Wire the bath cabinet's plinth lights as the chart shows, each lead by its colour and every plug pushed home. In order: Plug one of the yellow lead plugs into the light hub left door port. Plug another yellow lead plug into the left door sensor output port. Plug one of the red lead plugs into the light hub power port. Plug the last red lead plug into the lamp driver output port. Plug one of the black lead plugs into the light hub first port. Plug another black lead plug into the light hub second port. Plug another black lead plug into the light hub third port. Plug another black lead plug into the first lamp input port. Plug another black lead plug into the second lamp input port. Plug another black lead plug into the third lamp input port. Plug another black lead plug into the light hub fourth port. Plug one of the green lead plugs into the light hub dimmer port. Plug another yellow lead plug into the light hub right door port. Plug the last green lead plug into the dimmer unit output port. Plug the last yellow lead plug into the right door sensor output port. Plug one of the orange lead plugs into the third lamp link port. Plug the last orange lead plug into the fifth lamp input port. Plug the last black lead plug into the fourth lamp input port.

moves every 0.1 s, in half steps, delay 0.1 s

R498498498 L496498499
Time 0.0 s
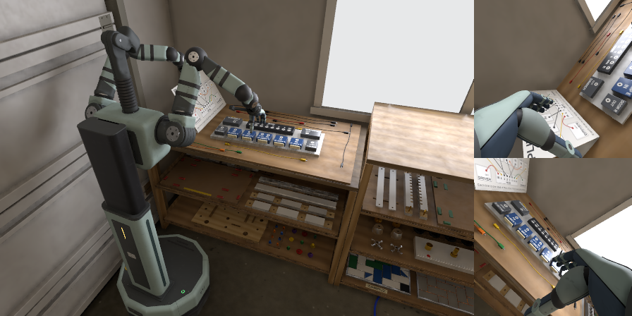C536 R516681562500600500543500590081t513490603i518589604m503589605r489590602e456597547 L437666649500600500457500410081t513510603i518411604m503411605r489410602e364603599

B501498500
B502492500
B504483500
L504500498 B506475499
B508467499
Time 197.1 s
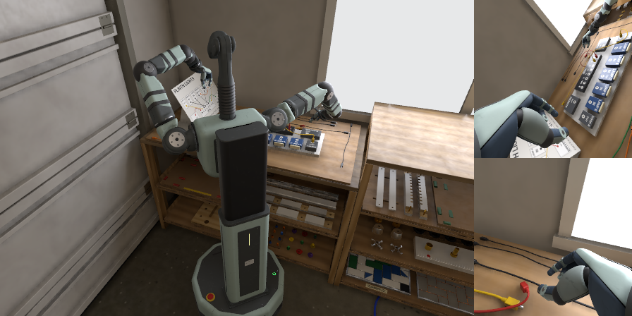C536 R605732663442575534549499587011t513522605i513556605m506537563r492534556e595650583 L456656625500600499441499419013t513479604i513443605m505463562r491466555e405609545

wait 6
R498498496
hold
hold
hold
R496496497498504500500
R494496497494508499500
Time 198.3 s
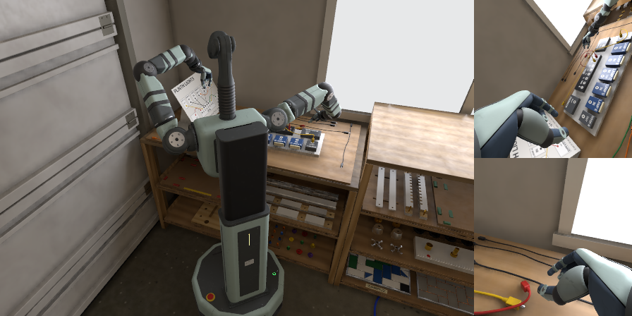C536 R605733663442574534551501586011t513522605i513556605m506537563r492534556e595651583 L456656625500600499441499419013t513479604i513443605m505463562r491466555e405609545

R490496497491512495500
R487498496489516493500
R486498498487518494500
R486498498487518494500
R486498498487518494500
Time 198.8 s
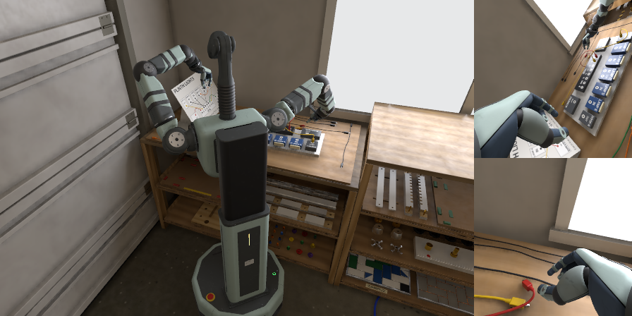C536 R602733663450580533562506578011t513522605i513556605m506537563r492534556e590643586 L456656625500600499441499419013t513479604i513443605m505463562r491466555e405609545

R486500500485520494500
R484500502485520494500
R482500502487518492500
R484502502487518492500
R486504502485520494500
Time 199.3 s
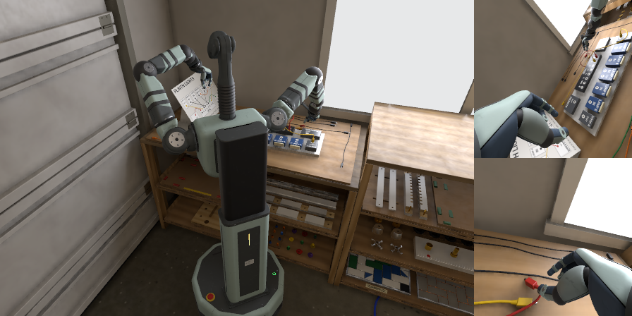C536 R599734664461587531575511565011t513522605i513556605m506537563r492534556e582636591 L456656625500600499441499419013t513479604i513443605m505463562r491466555e405609545

R484506502485520494500
R482508504485520494500
R485518506487518494500
R485528510489516493500
R487530508
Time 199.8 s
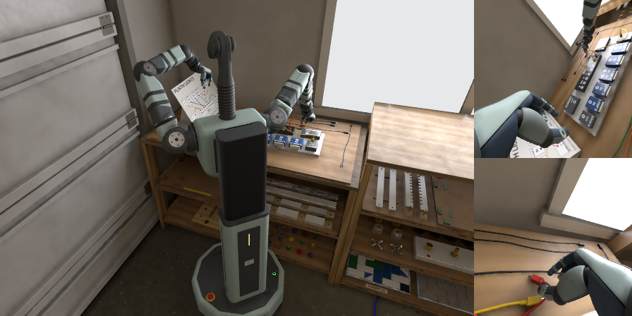C536 R596738666471592525586514549011t513522605i513556605m506537563r492534556e573635598 L456656625500600499441500419013t513479604i513443605m505463562r491466555e405609545

R491524505498502498500
R496512501
R498502498
hold
hold
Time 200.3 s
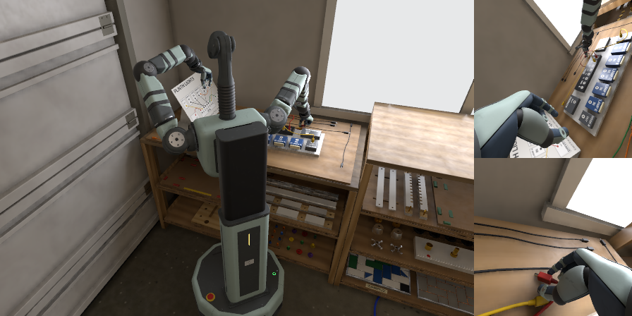C536 R594743667472593524587514547011t513522605i513556605m506537563r492534556e571639602 L457656625500600499441499419013t513479604i513443605m505463562r491466555e405609545

R498500500
R500504500
hold
hold
hold
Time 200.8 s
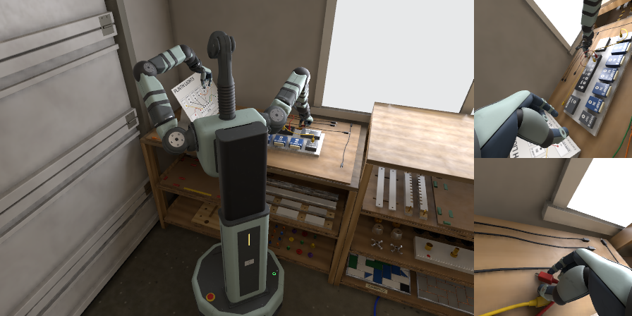C536 R594743668472593524587514547011t513522605i513556605m506537563r492534556e571640602 L456656625500600499441499419013t513479604i513443605m505463562r491466555e405609545

R498498498t500502500i500498500
Rt500505500i500495500
Rt500505500i500494500
Rt500505500i501494500
Rt500505500i501494500
Rt500505500
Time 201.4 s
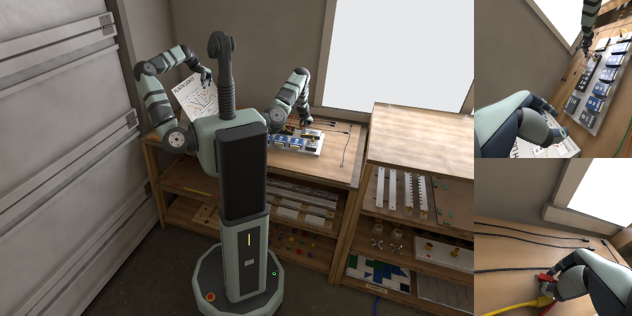C536 R594744668472593524587514547004t513527605i513550606m506537563r492534556e571640603 L456656625500600499441499419013t513479604i513443605m505463562r491466555e405609545

Rt500504498i500495498m500500499
Rt501510496i502489495m500500497r500500498
Rt502516493i503483492
Rt502517494m500500497r500500497
Rm500500497
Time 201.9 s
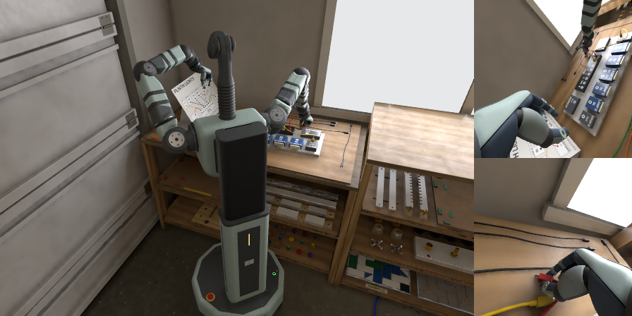C536 R594744668472593524587514547001t513529604i513548605m506537560r492534554e571640603 L456656625500600499441499419013t513479604i513443605m505463562r491466555e405609545

Rr500500498
Rm500500497r500500498
Rr500500498
hold
Rm500500498r500500498
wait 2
R501486496498502500500i503485494m500500498r500501498
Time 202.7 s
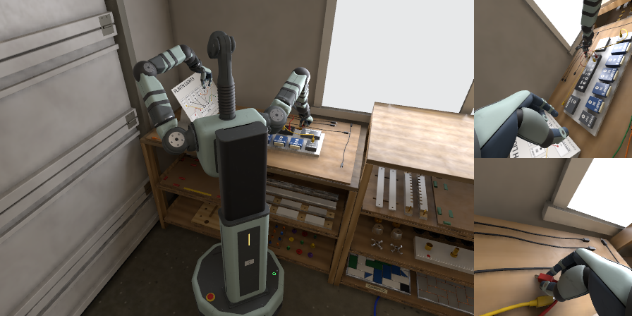C536 R594744668472593524587514547001t513529604i513548605m506537555r492534549e571640603 L456656625500600499441499419013t513479604i513443605m505463562r491466555e405609545

R505472493494504499500
R507460491492504497500
R509454489489506495500
R510454487485508494500i501484493m500501499r500501499
R514456484479510493500
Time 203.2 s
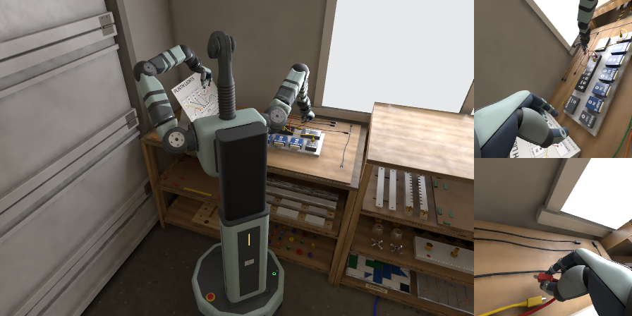C536 R596735666475595518590515542001t513529604i516548605m506537553r492535548e569634601 L456656625500600499441499419013t513479604i513443605m505463562r491466555e405609545

R514458480477510493500
R513458476477512493500
R513464472477512491500t505515494
R511468472477510491500
R508470471477510493500
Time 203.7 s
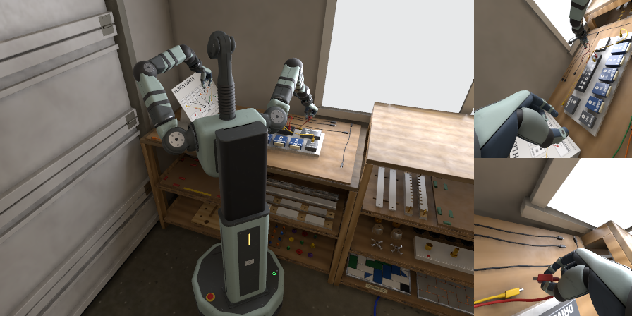C536 R600725660483599499594516529000t512530604i518548605m506538552r492536547e561629602 L456656625500600499441499419013t513479604i513443605m505463562r491466555e405609545

R508472467477512493500
R506476469477512491500t506515494i499483492
R500482472477510491500
R497488474477510491500t506516494i500484493
R497490476477512493500i503486494
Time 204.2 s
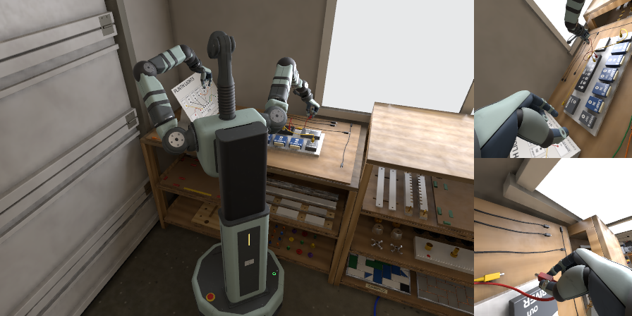C536 R602720652489597480598514516001t516529604i513548605m506538552r492536547e553628605 L456656625500600499441499419013t513479604i513443605m505463562r491466555e405609545

R497494476477512493500
R497496476477510491500t499516494i501485494
R495496476477510491500
R495494474477512493500
R495496474477512493500
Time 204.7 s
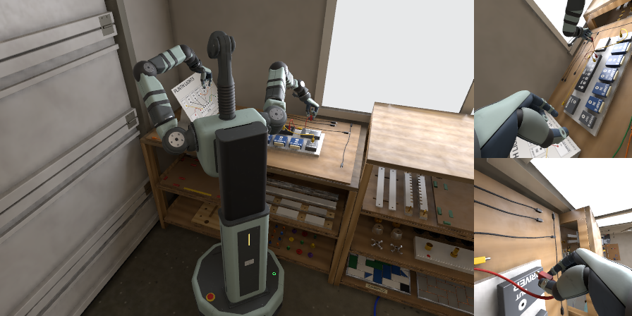C536 R601719646493591460600509503001t517530604i513548605m506538552r492536547e545635610 L456656625500600499441499419013t513479604i513443605m505463562r491466555e405609545

R495498474477512493500
R493498475477510491500t498515495i503484494
R491498473477510491500
R484504470479512493500
R477514465479512493500
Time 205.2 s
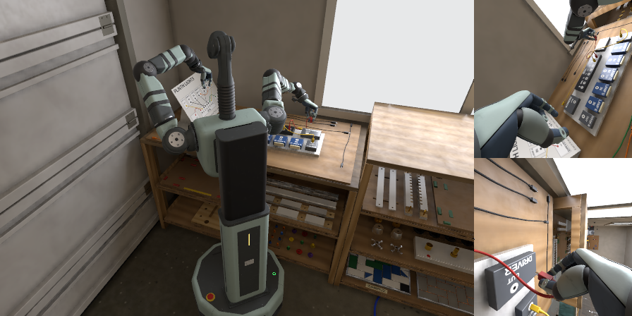C536 R599718639494581442600501491001t517530604i513549605m506538552r492536547e538645615 L456656625500600499441499419013t513479604i513443605m505463562r491466555e405609545

R476524469481510492500
R479532478485506496500
R487532490492504499500t498515494i503483493
R493526495
R498514496
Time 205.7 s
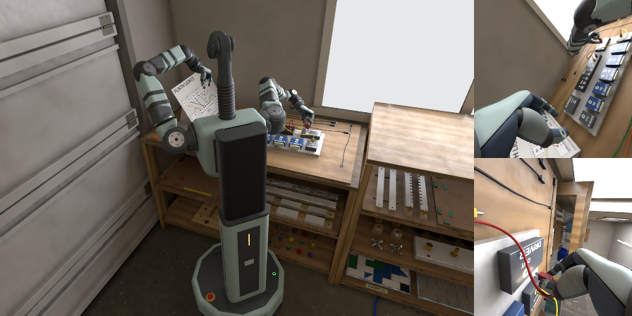C536 R594725633493573432599496485001t516530604i513549606m506538552r492536547e534656617 L456656625500600499441499419013t513479604i513443605m505463562r491466555e405609545

R499502496
hold
hold
hold
R499500496500500502500
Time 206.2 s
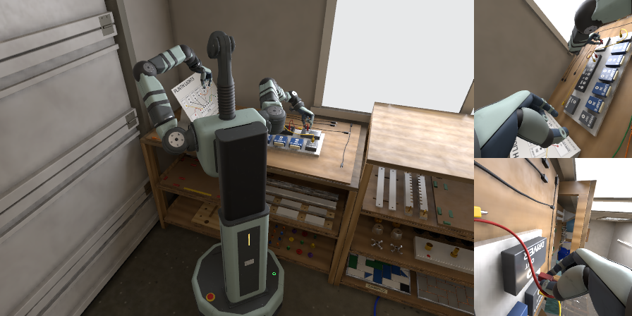C536 R594727633493573432599496485001t514530604i513549606m506538552r492536547e534657617 L456656625500600499441500419013t513479604i513443605m505463562r491466555e405609545

R499502496501500504500
R499502496501500506500
R499504496501500506500
R501506494501500506500
R501510496501500506500t499515494
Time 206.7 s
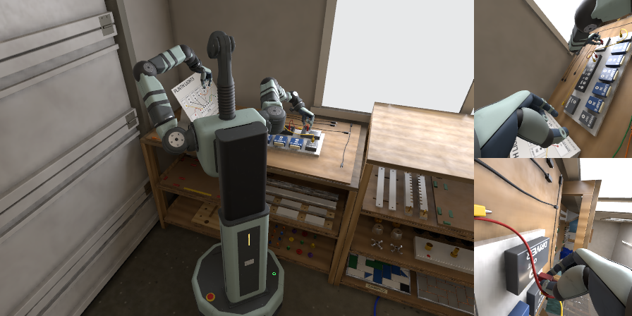C536 R594728633489573433599500485001t514530604i513549606m506538552r492536547e536657617 L456656625500600499441499419013t513479604i513443605m505463562r491466555e405609545

R499510496
R498510496
R496508497t501516494
R496506497
hold
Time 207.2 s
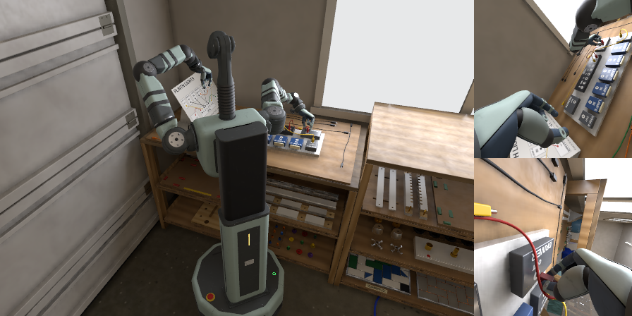C536 R594730633488573433599502485001t512530604i513549606m506538552r492536547e537658617 L456656625500600499441500419013t513479604i513443605m505463562r491466555e405609545

hold
R498502500
R496502501
R496502501
hold
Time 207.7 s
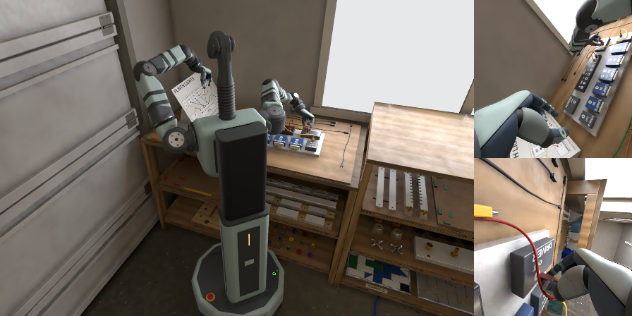C536 R594731633488573433599502484001t513530604i513549606m506538552r492536547e537658617 L456656625500600499441500419013t513479604i513443605m505463562r491466555e405609545

R496502499
hold
hold
Rt503523490i505475488m500500501
Rt504528487i506471484
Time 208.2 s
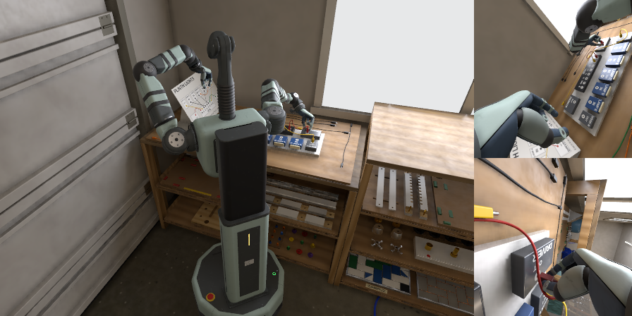C536 R594731633488573433599502484001t513530604i513549606m506538552r492536547e537659617 L456656625500600499441500419013t513479604i513443605m505463562r491466555e405609545

R496502497t504528486i506470483
R493504495
hold
R494506497
R496506497
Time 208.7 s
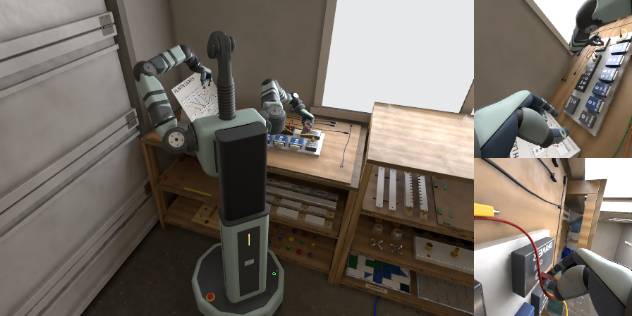C536 R594731633488573433599502484000t513531604i513549606m506538553r492536547e537658617 L456656625500600499441500419013t513479604i513443605m505463562r491466555e405609545

R496506497
R496508497
hold
R496508497
hold
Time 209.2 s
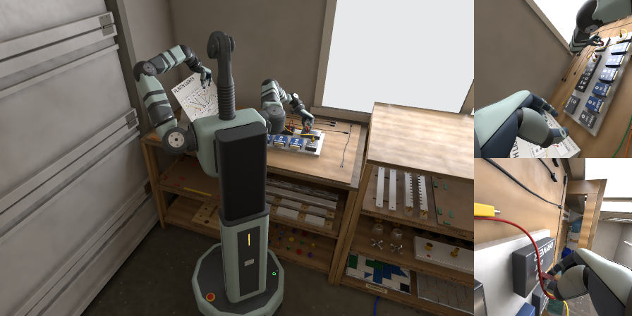C536 R594731633488573433599502484000t513531604i513549606m506538553r492536547e537659617 L456656624500600500441500419013t513479604i513443605m505463562r491466555e405609545

hold
hold
R496506499
R496506499
R496506497
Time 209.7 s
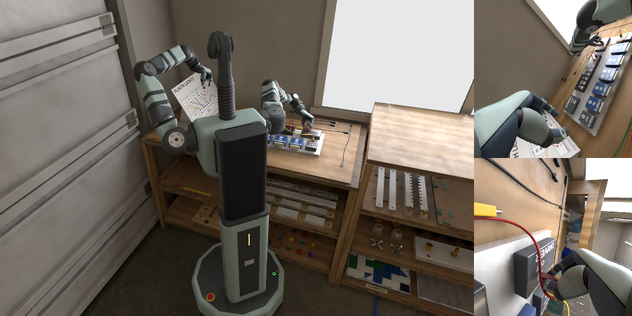C536 R594732633488573433599502485000t513531604i513549606m506538553r492536547e537659617 L456656625500600499441500419013t513479604i513443605m505463562r491466555e405609545

R496506497
R496506497
R495508495
hold
hold
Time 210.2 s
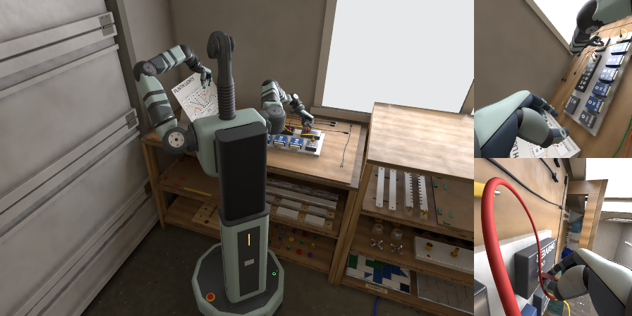C536 R594732633488573433599502485000t513531604i513549606m506538553r492536547e537659617 L456656625500600500441500419013t513479604i513443605m505463562r491466555e405609545

R495510495
hold
R495512495
hold
R495514495
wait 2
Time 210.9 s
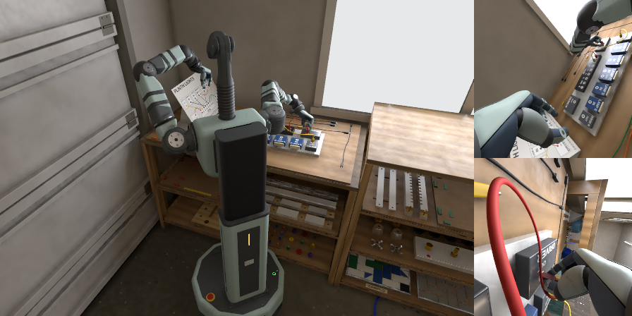C536 R594733633489573433599501485000t512532603i513550606m506538553r492536547e537660617 L456656624500600500441500419013t513479604i513443605m505463562r491466555e405609545

hold
R497508494
R497506494
R497502492
R497500492
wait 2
Ri506469483
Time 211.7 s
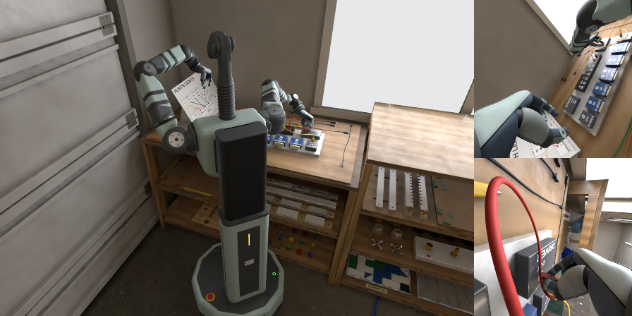C536 R594732633488573433599502485000t513532604i513550606m506538553r492536547e537659617 L456656625500600499441499419013t513479604i513443605m505463562r491466555e405609545

Rt502519491i504477489m500500501r500500502
Rt501504498i501493497m500499503r500498505
Rt500492501i499505500m499499505r500499506
Rt500491501i499507499m499499507r500500506
Rt500490501i499507499r500500504
Rt500492501i500504500m500500504r500499503
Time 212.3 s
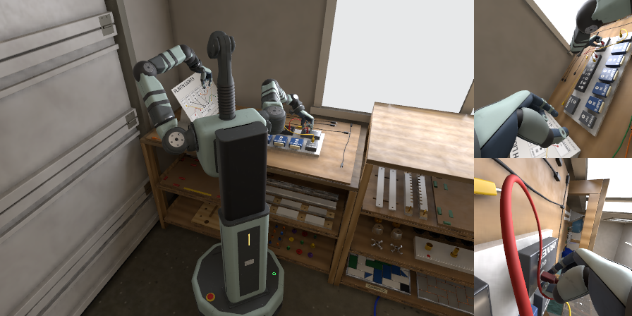C536 R594733633488573433599502485008t513525604i513554605m505537559r492535554e537659617 L457656625500600499441499419013t513479604i513443605m505463562r491466555e405609545

Ri500501500
Rt500496500
R498498498i500499500
R498496498t501498500
R498490502t501499500
R499482508
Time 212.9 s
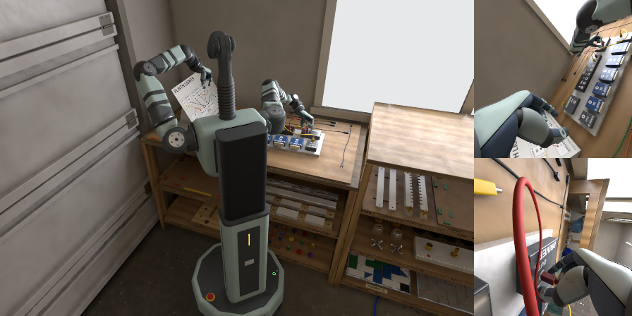C536 R594732633488573433599502485014t512520604i513557605m505537562r492534556e537659617 L456656625500600499441500419013t513479604i513443605m505463562r491466555e405609545

R502472514t501500500
R502466518t501501500
R503466522
R505470522t500502500
R504474518
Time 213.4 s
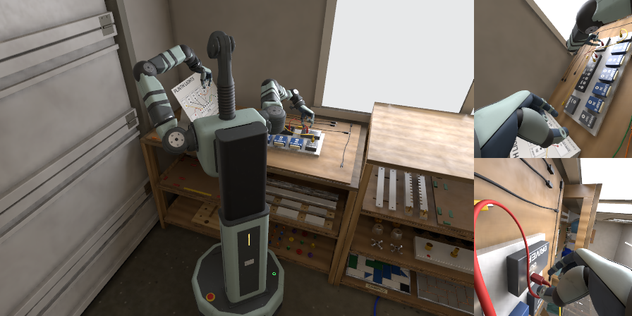C536 R594725638488573433599502485014t513520604i513557605m505537562r492534556e537659617 L456656625500600499441500419013t513479604i513443605m505463562r491466555e405609545

R504478512
hold
R500494498
hold
hold
R502488500504496501500
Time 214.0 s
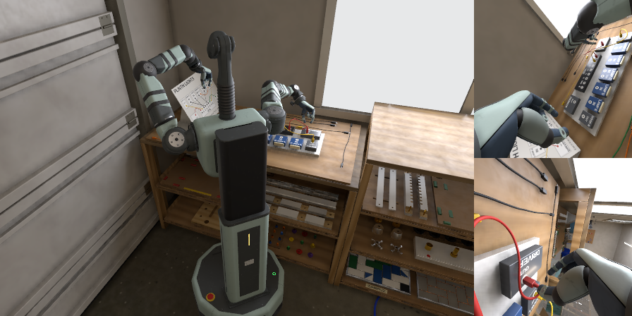C536 R595722641488573433599502485012t513522604i513557605m505537562r492534556e538660617 L456656625500600499441499419013t513479604i513443605m505463562r491466555e405609545

R506476501511492505500
R511462505517490508500
R515454506523488509500
R517450506527486509500
R515454506528484511500
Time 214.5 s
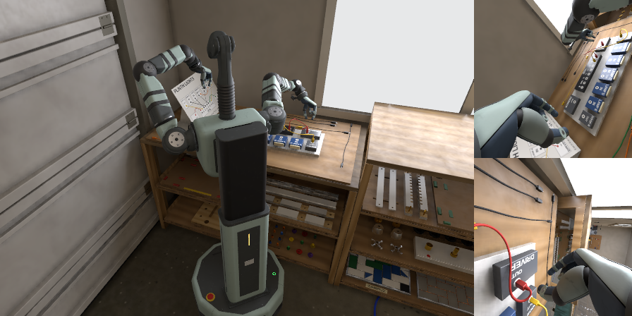C536 R598715643489580441599509492012t513522604i513557605m505537562r492534556e539648615 L456656625500600499441499419013t513479604i513443605m505463562r491466555e405609545

R509462507528484511500
R507470509530484510500
R505474509530484510500
R505476509528484511500
R507478509528484511500
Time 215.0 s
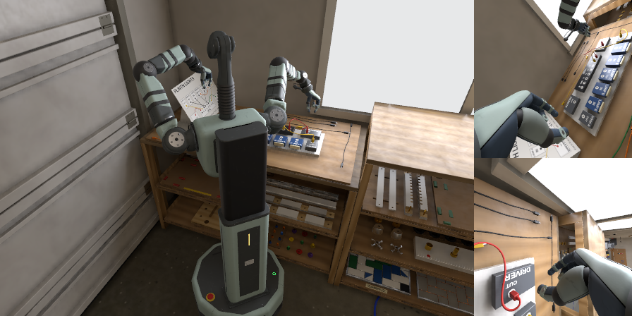C536 R601706646488592462598518511012t513522604i513557605m505537562r492534556e547626605 L456656625500600499441499419013t513479604i513443605m505463562r491466555e405609545

R509478509530484510500
R509480509530484510500
R507480507528484511500
R505480505528484511500
R505480507530484510500
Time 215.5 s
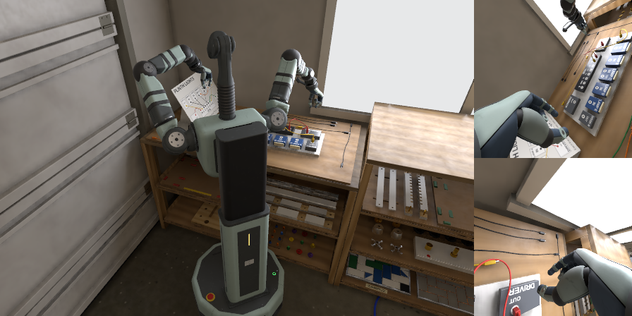C536 R603701651482597487592522532012t513522604i513557605m505537562r492534556e560614590 L457656625500600499441499420013t513479604i513443605m505463562r491466555e405609545

R505482507530484510500
R507486507530484510500
R507486507530484510500
R505488507528484513500e536500467
R505490507528484513500e529502474
